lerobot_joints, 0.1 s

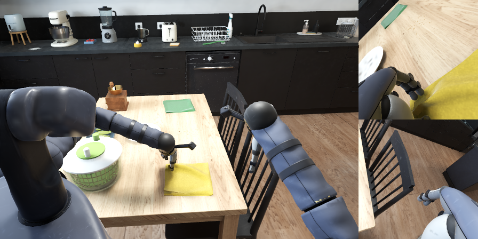R joints 88 37 -62 102 -120 97 -125, 584 -153 1023, 0 0 -100, 100 0 0, 96, tips 15 -12 123, 24 105 124, 6 106 125, -10 40 66, -21 39 60. L joints 91 39 -112 96 51 -77 108, 604 242 774, 0 1 -100, -78 -63 -1, 34, tips 15 -22 124, 23 -71 125, 6 -71 125, -10 -40 66, -21 -39 59. Torso joints 582. Camera -8 -354 1488, 65 58 -49, 66 -75 -1
{"right_j1.pos": 87.6, "right_j2.pos": 37.3, "right_j3.pos": -62.1, "right_j4.pos": 101.8, "right_j5.pos": -119.5, "right_j6.pos": 97.2, "right_j7.pos": -125.1, "right_grip.pos": 100, "right_thumb_x.pos": 15.0, "right_thumb_y.pos": -12.3, "right_thumb_z.pos": 123.0, "right_index_x.pos": 23.7, "right_index_y.pos": 105.4, "right_index_z.pos": 124.3, "right_middle_x.pos": 6.1, "right_middle_y.pos": 106.3, "right_middle_z.pos": 125.3, "right_ring_x.pos": -9.9, "right_ring_y.pos": 40.0, "right_ring_z.pos": 66.3, "right_little_x.pos": -21.1, "right_little_y.pos": 39.1, "right_little_z.pos": 59.9, "left_j1.pos": 91.3, "left_j2.pos": 38.9, "left_j3.pos": -111.9, "left_j4.pos": 95.9, "left_j5.pos": 50.5, "left_j6.pos": -77.2, "left_j7.pos": 107.7, "left_grip.pos": 36, "left_thumb_x.pos": 14.9, "left_thumb_y.pos": -21.9, "left_thumb_z.pos": 124.3, "left_index_x.pos": 23.4, "left_index_y.pos": -71.5, "left_index_z.pos": 125.2, "left_middle_x.pos": 6.2, "left_middle_y.pos": -71.2, "left_middle_z.pos": 125.4, "left_ring_x.pos": -10.2, "left_ring_y.pos": -40.1, "left_ring_z.pos": 66.1, "left_little_x.pos": -21.1, "left_little_y.pos": -39.0, "left_little_z.pos": 59.4, "t1.pos": 581.9}

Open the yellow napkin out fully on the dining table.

{"right_j1.pos": 87.6, "right_j2.pos": 37.3, "right_j3.pos": -62.1, "right_j4.pos": 101.8, "right_j5.pos": -119.5, "right_j6.pos": 97.2, "right_j7.pos": -125.1, "right_grip.pos": 100, "right_thumb_x.pos": 14.9, "right_thumb_y.pos": -12.0, "right_thumb_z.pos": 123.1, "right_index_x.pos": 23.8, "right_index_y.pos": 105.4, "right_index_z.pos": 124.3, "right_middle_x.pos": 5.4, "right_middle_y.pos": 106.3, "right_middle_z.pos": 125.3, "right_ring_x.pos": -10.0, "right_ring_y.pos": 40.3, "right_ring_z.pos": 66.2, "right_little_x.pos": -21.4, "right_little_y.pos": 39.2, "right_little_z.pos": 60.2, "left_j1.pos": 91.3, "left_j2.pos": 39.9, "left_j3.pos": -112.0, "left_j4.pos": 96.7, "left_j5.pos": 50.2, "left_j6.pos": -77.1, "left_j7.pos": 107.7, "left_grip.pos": 16, "left_thumb_x.pos": 14.9, "left_thumb_y.pos": -30.4, "left_thumb_z.pos": 124.3, "left_index_x.pos": 23.4, "left_index_y.pos": -63.9, "left_index_z.pos": 125.3, "left_middle_x.pos": 6.2, "left_middle_y.pos": -64.1, "left_middle_z.pos": 125.5, "left_ring_x.pos": -10.2, "left_ring_y.pos": -40.2, "left_ring_z.pos": 66.0, "left_little_x.pos": -20.8, "left_little_y.pos": -38.9, "left_little_z.pos": 59.5, "t1.pos": 581.9}
